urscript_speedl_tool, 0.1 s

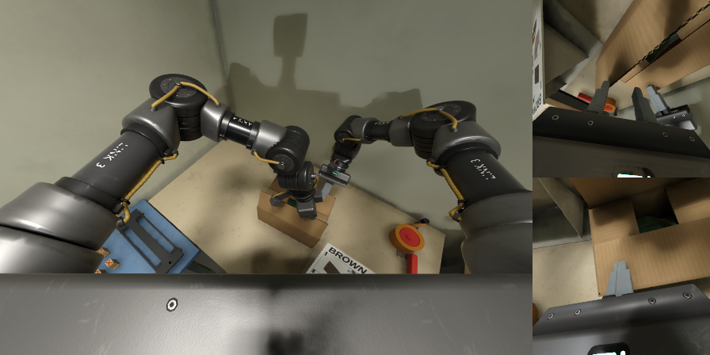R 227 633 335, -34 74 -58, -86 0 50, 0. L 151 546 241, 38 93 -2, 5 0 100, 40. Base. Head 0 56. Camera 783, 0 83 56, 100 0 0

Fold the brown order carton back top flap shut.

speedl(in_tool([0.000, 0.000, 0.000, 0.00, 0.00, 0.00]), a=5) # right
rq_move(255) # right
speedl(in_tool([-0.026, 0.093, 0.072, 0.00, 0.00, 0.00]), a=5) # left
rq_move(162) # left
set_base([0.000, 0.000, 0.00])
set_head([0.00, 0.00])
